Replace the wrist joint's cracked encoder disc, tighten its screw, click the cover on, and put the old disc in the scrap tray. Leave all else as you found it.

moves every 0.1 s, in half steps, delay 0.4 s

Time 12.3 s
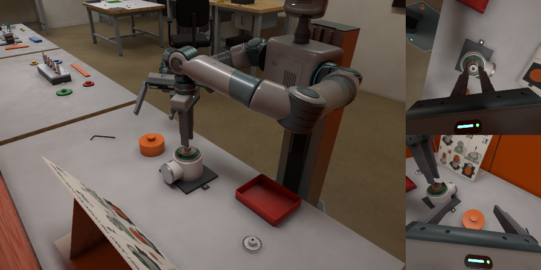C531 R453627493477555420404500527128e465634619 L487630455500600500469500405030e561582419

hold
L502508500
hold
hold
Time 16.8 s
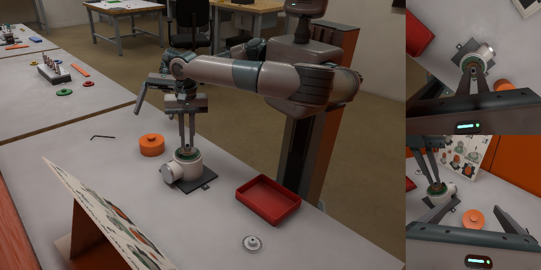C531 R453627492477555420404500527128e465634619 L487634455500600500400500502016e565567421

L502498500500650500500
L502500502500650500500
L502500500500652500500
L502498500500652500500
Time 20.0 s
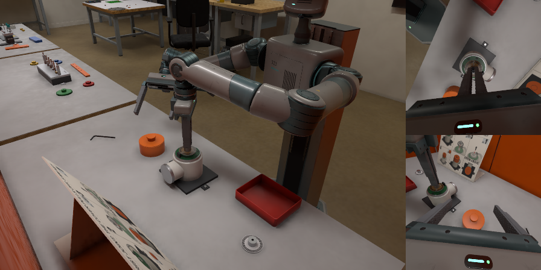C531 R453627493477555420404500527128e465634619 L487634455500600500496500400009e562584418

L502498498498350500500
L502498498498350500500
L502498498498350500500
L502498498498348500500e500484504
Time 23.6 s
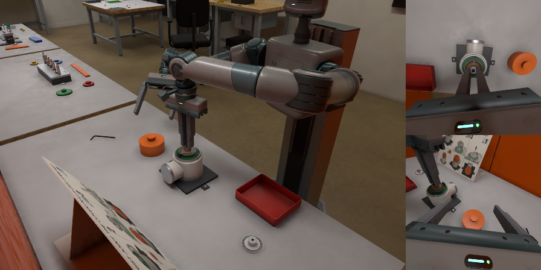C531 R453627493477555420404500527128e465634619 L487634455500600500426500567016e564570420

L504498500500650500500
L502498500500650500500
L502500500500650500500
L502500500502650500500
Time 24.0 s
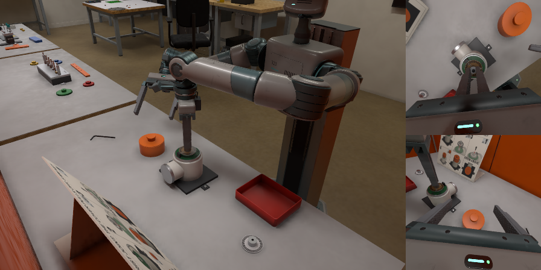C531 R453627493477555420404500527128e465634619 L487634455500600500489500599016e564574419

L502498502502650500500
L502498502500652500500e494516500
L502498500500652500500
L502498500500652500500
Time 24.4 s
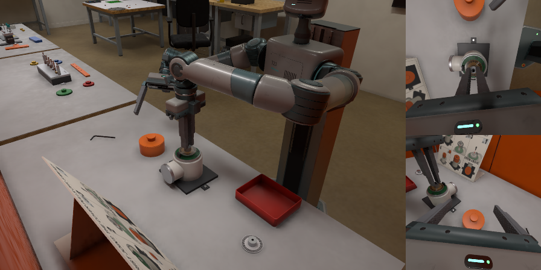C531 R453627493477555420404500527128e465634619 L487634455500600499573500568016e563576419

L502500502500650500500
L502500502500650500500
L502498500500650500500
L502498500500650500500e494512502
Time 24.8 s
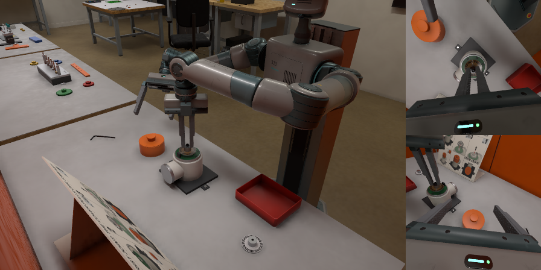C531 R453627493477555420404500527128e465634619 L487634455500600500600500492016e563579418

L502498500500650500500
L504498500500650500500
L504498500500644500500
L504500500500604500500
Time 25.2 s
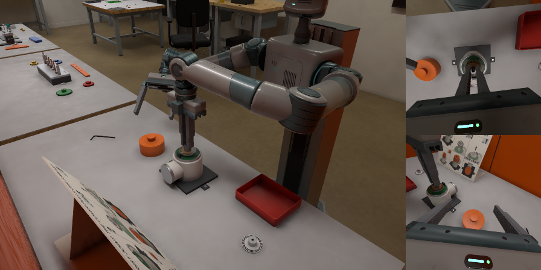C531 R453627492477555420404500527128e465634619 L487634455500600500569500428016e562582418

L502498502500560500500
L502498502
hold
hold
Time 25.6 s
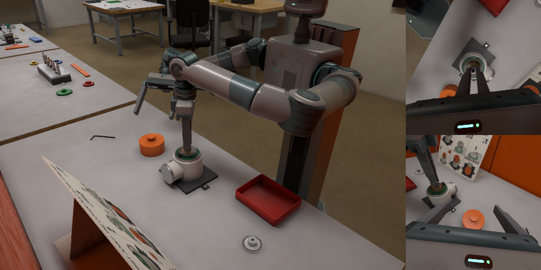C531 R453627493477555420404500527128e465634619 L487634455500600500486500401016e562584418

hold
L502498500500454500484
L502500500500408500500
L502498500498372500500e502488502
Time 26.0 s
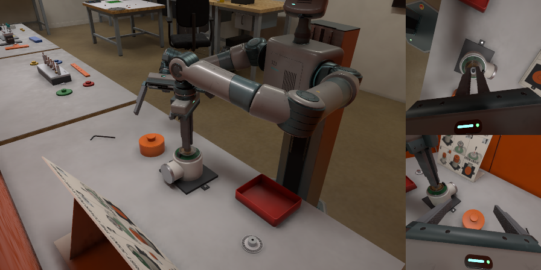C531 R453627493477555420404500527128e465634619 L487634455501600500469500405016e562584418

L502498500498358500500
L502498500498352500500
L502498500500350500500
L502498500500350500500
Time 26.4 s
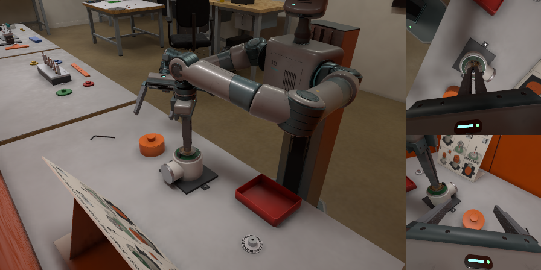C531 R453627493477555420404500527128e465634619 L487634455501600500496500400008e562584418

L502498498500350500500
L502498498500350500500e502484502
L502498498498348500500
R502498500 L502498498498348500500
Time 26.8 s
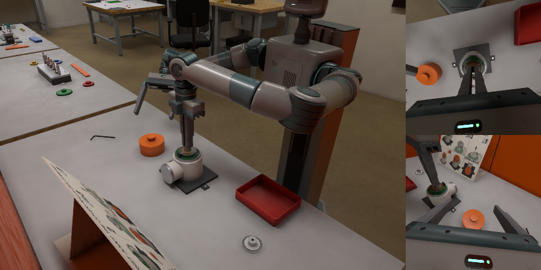C531 R453627493477555420404500527128e465634619 L487634455501600500562500421008e562582418

L502498498498348500500
L502498498498350500500
L504498498498350500500
L504498498498350500500
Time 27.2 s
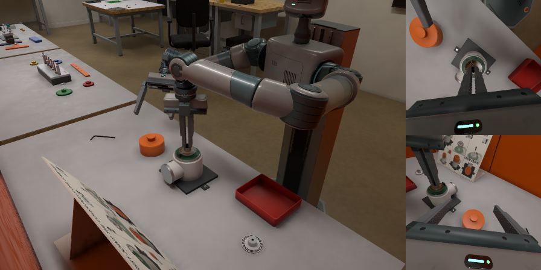C531 R453627493477555420404500527128e465634619 L487634455500600500600500503008e563579419

L504498498500350500500e502480504
L504498500500350500500
L504498500498350500500
L504498500498350500500
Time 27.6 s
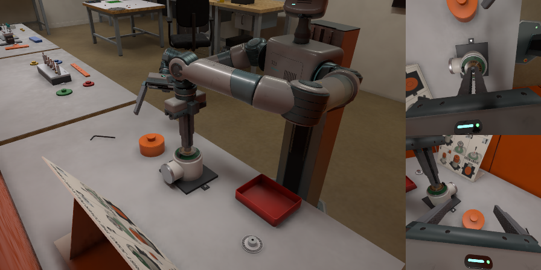C531 R453627493477555420404500527128e465634619 L487634455500600500566500576008e563577419

L504498500500350500500
L504498500500348500500
L504498500500348500500
L504498500500350498500e498476510
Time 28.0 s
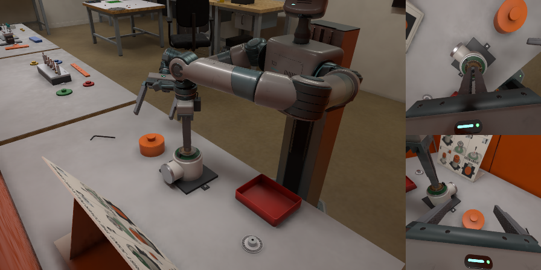C531 R453627493477555420404500527128e465634619 L487634455500600500489500599008e564574419

L504498500500350498500
L504498500500350498500
L504498500500350500500
L502498500500350500500
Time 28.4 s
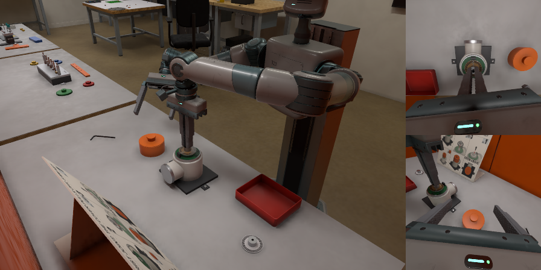C531 R453627493477555420404500527128e465634619 L487634455500600500419500559008e565571419

L502498500500356500500
L502498500500394498500
L502498500500446500515
L502498500500520500507
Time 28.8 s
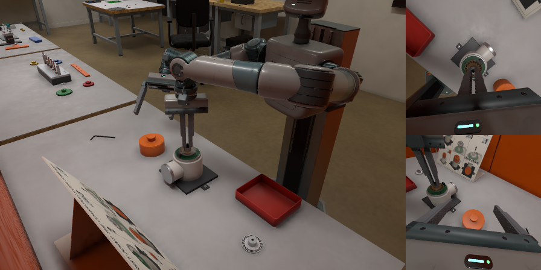C531 R453627493477555420404500527128e465634619 L487634455500600500402500481008e565567421

L502498500500582500500
L504498502500624500500
L502498502500642500500e492522496
L502498500500648500500
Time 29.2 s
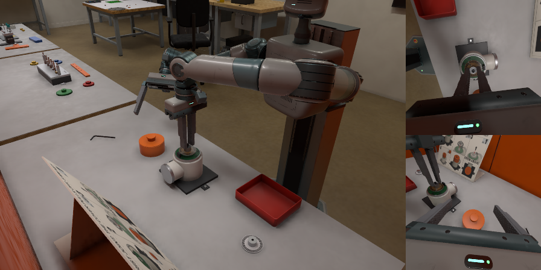C531 R453627493477555420404500527128e465634619 L487634455500600500425500434023e566564422

L502498500500650500500
L502498500500650500500
L502498500500650502500
L502500502500650502500
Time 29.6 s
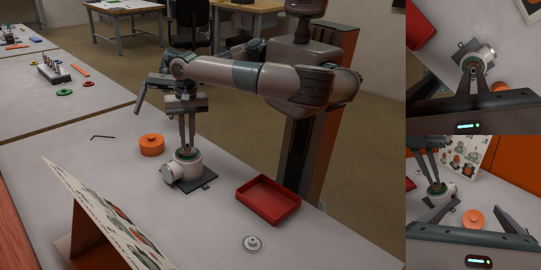C531 R453627492477555420404500527128e465634619 L487634455500600500400500491015e565567421

L504498500500650502500
L504498500500650500500
L502498500500650500500e492518500
L502498500500650500500
